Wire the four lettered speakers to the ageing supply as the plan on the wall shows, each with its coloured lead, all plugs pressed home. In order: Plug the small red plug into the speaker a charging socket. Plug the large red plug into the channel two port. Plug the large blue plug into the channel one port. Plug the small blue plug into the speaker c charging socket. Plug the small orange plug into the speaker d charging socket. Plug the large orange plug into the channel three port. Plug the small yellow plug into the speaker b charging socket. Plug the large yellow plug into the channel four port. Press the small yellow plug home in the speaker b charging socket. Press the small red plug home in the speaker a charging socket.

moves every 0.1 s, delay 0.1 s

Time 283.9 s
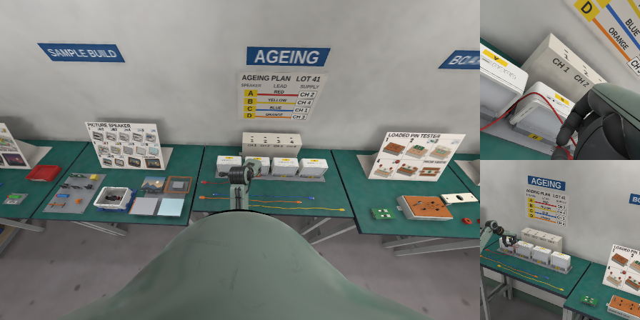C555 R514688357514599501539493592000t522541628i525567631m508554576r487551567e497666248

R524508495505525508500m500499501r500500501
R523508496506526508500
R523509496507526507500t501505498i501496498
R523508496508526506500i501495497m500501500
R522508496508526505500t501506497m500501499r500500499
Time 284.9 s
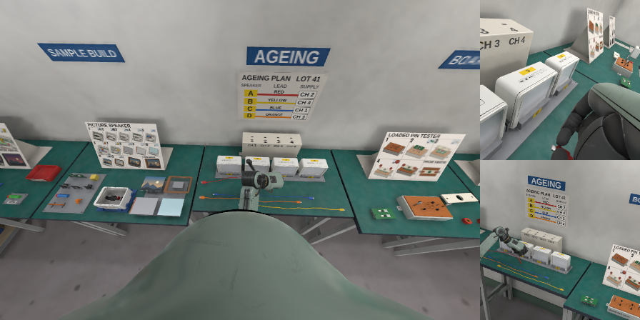C555 R539697353499596527599497514000t522541628i524567631m508554576r487551567e497666247

R524508496510526500500
R522509497509526499500
R519510498507527498500
R516510499505527498500
R513511498503527499500
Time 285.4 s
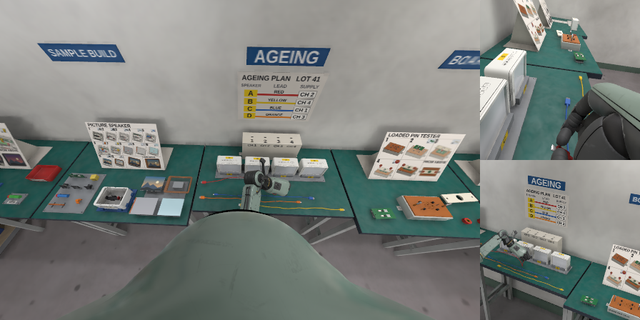C555 R552702352517590541593499464000t522542628i524567631m508554576r487551567e498666253

R511511499500527500500
R509512500498527501500
R508512500497528502500
R508512500497528503500
R508512501498528504500
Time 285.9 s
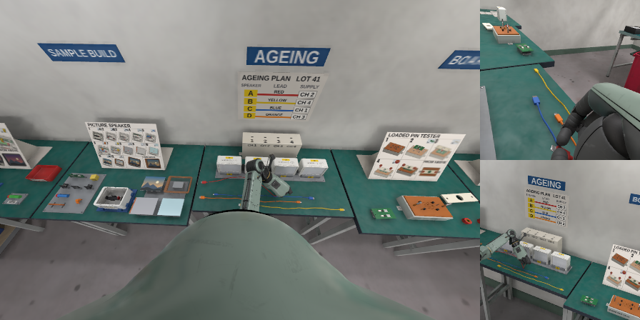C555 R559708351534589530567499426000t522542628i524567631m508554576r487551567e502662272

R508513501498528504500
R509513501498526503500
R510513501498523503500
R511513501499518503500
R512514501500514503500
